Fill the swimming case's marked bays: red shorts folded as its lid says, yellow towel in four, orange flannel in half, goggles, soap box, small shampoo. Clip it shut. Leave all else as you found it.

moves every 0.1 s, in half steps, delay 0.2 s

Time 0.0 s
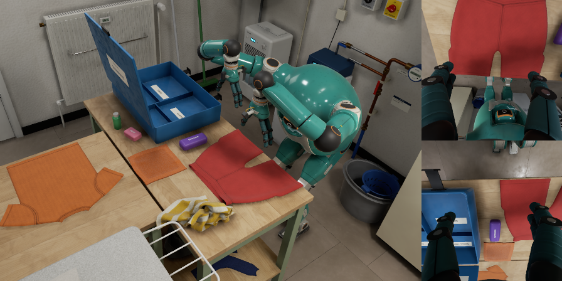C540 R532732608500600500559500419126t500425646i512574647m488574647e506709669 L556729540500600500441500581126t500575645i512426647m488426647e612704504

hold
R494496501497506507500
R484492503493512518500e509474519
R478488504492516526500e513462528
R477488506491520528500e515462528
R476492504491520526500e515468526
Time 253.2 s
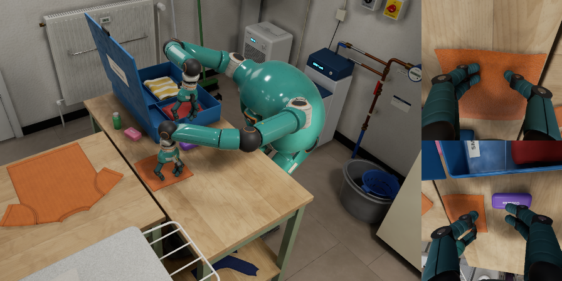C540 R483741577485599491583517553047t500467646i512532647m488532647e467699651 L473777524500600500416500446042t500530645i512471646m488472647e547717513

L524506475m500498501
L522506476
L522506476
L524506475m500498500
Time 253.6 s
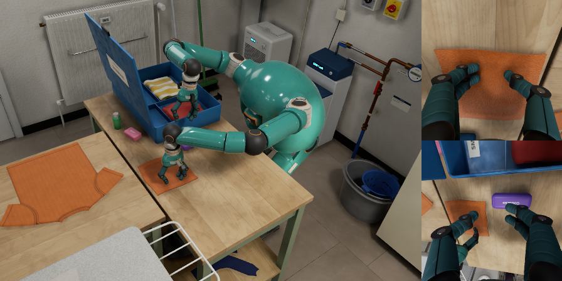C540 R483741577485599491583517553047t500467646i512532647m488532647e467699651 L478776519500600500416500446042t500530646i512471647m488471647e552717509

L519506480
hold
hold
L504506497
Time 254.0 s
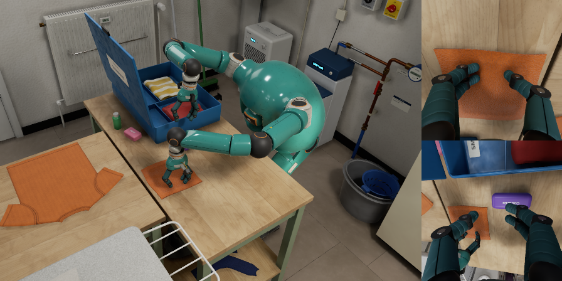C540 R484741577485599491583517553047t500467646i512532647m488532647e467699651 L481776516500600500416500446043t500530646i512471647m488470647e555717507

hold
hold
R499502496m500499500
R489514475502500498500 Lm500499500
R481526453503500495500t500501500i500499500 Lt500500499
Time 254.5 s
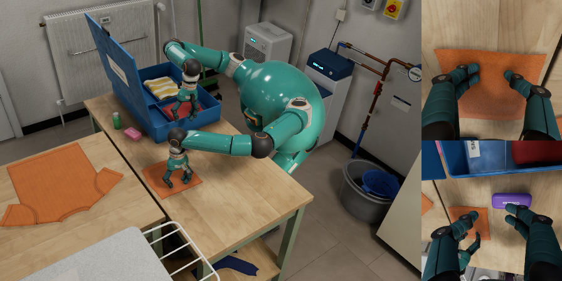C540 R483741577485599491583517553047t500467646i512532647m488532647e467699651 L481776516500600500416500446043t500530646i512471647m488471647e555717506

R475530441503500495500
R475528441501500496500i500498499m500499499
R475530441501500496500t500501500
R475532440501500496500
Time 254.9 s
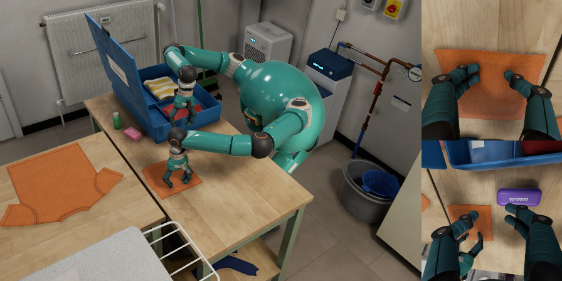C540 R480746567488599493583513554046t500468646i512531647m488531647e469703641 L481777516500600500416500446043t500530645i512471647m488470646e555717506

R475530440503500495500t500505499i500497500m500497500
R475528441t500501499i500499500m500499500 Lt500500501m500500501
R477528451502500498500
R481530463501500496500t500499500i500501500
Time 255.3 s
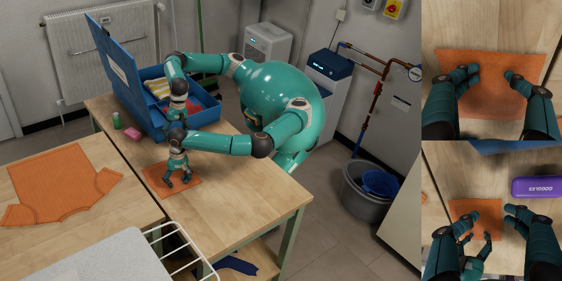C540 R474753555492600496584509554041t500471645i512528646m488529646e473708629 L481777516500600500416500446043t500530645i512471647m488470646e555717507

R480532469503500495500e519514470
R479534471503500495500
R480534469501500496500
R482534467501500496500
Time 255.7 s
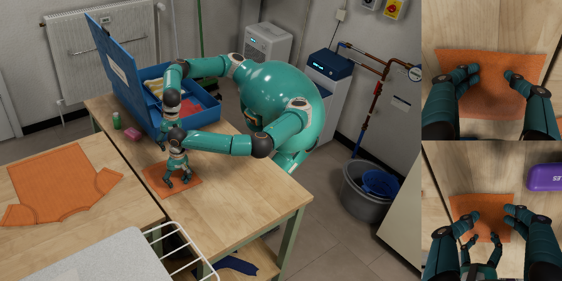C540 R469760546496600498584504554042t500470645i512529646m488529646e477711621 L481776516500600500416500446043t500530646i512471647m488471647e555717507

R480532467503500495500
R482530471 Lt500499500
R489526484
R495522495500500500500
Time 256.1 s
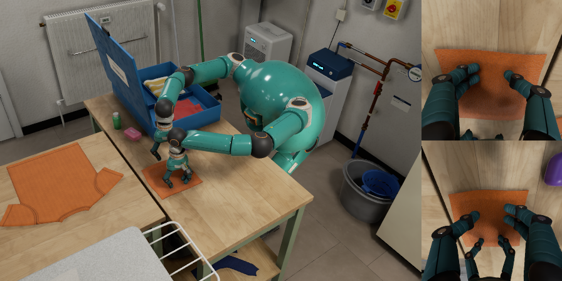C540 R466767541500600500584500554042t500470645i512529646m488529646e485716611 L481776516500600500416500446043t500530646i512471647m488471647e555717507

R498522500
R500524502 Lm500500499
R498522500
R498520498
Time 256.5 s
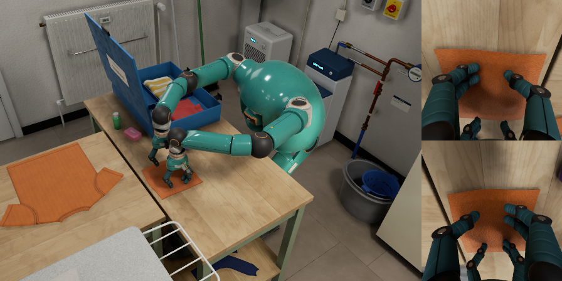C540 R465772539500600501584500554042t500470645i512529646m488529646e485719611 L481776516500600500416500446042t500530646i512471647m488471647e555717507

R500514498
hold
Lt500500499m500500501
hold
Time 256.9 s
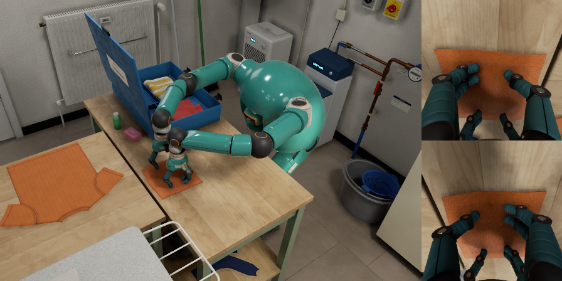C540 R465775539500600500584500554042t500470645i512529646m488529646e485721611 L481777516500600500416500446042t500530646i512471647m488471646e555717507

hold
R500504500 L502508498
R500506500
R498508500 Lt500500501i500499500
R498508500
R500510500 L502510498
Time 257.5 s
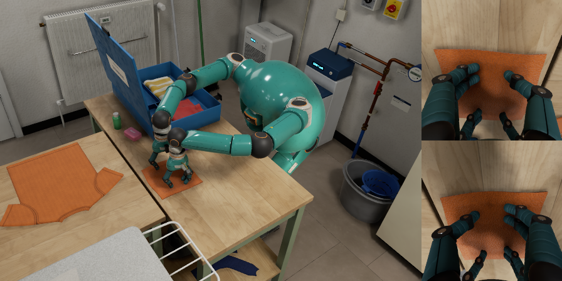C540 R465776539500600500584500554042t500470645i512529646m488529646e484721611 L481777516500600500416500446042t500530645i512471647m488471647e555717507

R500510500
Rm500501501
Ri500501501
R500510498
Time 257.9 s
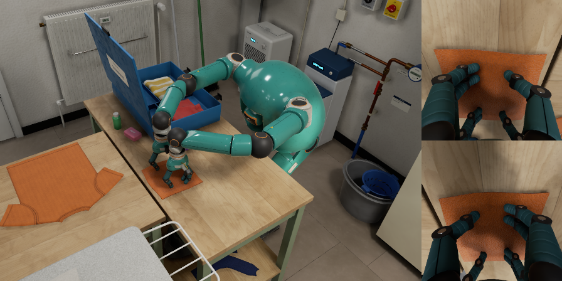C540 R465777540500600500584500554041t500470645i512529646m488528646e484722611 L481777516500600500416500446042t500530646i512471646m488471647e555717507

Rt500500501
hold
L500510498
Rt500501500 Lt500498500i500502500m500502500
Rt500507498i500496499m500496499 Lt500493498i500504499m500505499
R500508498t500512496i500491498m500492498 Lt500487496i500509498m500510498
Rt500514496i500489498m500489498 Lt500484495i500512497m500512497
R498508498t500513496i500489498m500489498 Lt500486496i500512498m500512498
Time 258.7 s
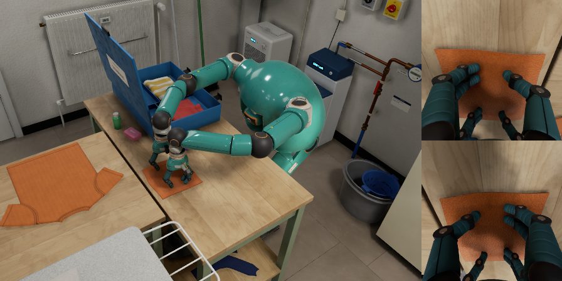C540 R465777540500600500584499554032t500476644i512526646m488526645e484722611 L481777516500600500416500446032t500524644i512474645m488475646e555717507

Rt500510497i500490498m500490498 Lt500491498i500509499m500509499
R498506500t500504500i500495500m500495500 L500508498t500498501i500504500m500504500
R498508500t500499502i500499501m500499501 Lt500501502i500501501m500501501
Rt500496503i500501502m500501502 L500508498t500503502m500500501
